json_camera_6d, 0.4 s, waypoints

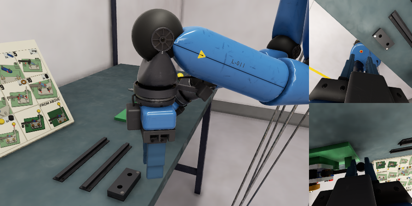R -19 43 780, -70 50 51, -39 33 -86, 22. L -3 110 435, -3 93 37, -17 -37 91, 32. Base. Camera 379, 3 -93 -37
{"right": {"position": [-0.019, 0.043, 0.780], "rotation": [0.594, 0.804, 0.039, -0.388, 0.329, -0.861], "gripper": 0.022}, "left": {"position": [-0.003, 0.110, 0.435], "rotation": [-0.985, 0.033, -0.169, -0.169, -0.372, 0.913], "gripper": 0.032}, "base": [0.000, 0.000, 0.000]}

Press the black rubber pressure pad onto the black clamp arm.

{"right": {"position": [-0.023, 0.042, 0.782], "rotation": [0.594, 0.804, 0.039, -0.388, 0.329, -0.861], "gripper": 0.000}, "left": {"position": [-0.003, 0.110, 0.435], "rotation": [-0.985, 0.032, -0.169, -0.169, -0.373, 0.912], "gripper": 0.032}, "base": [0.000, 0.000, 0.000]}
